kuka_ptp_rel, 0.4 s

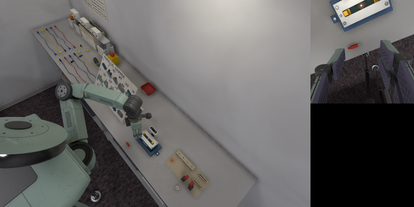R joints -66 114 59 129 52 96 -41, 522 -50 212, 0 0 -100, -51 -86 0, 50. Torso joints 612. Base. Camera 235 -414 1094, 46 38 -81, 67 -74 3

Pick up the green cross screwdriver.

PTP_REL {A1 -12.24, A2 -1.53, A3 -3.11, A4 3.13, A5 -1.62, A6 0.87, A7 -8.08}
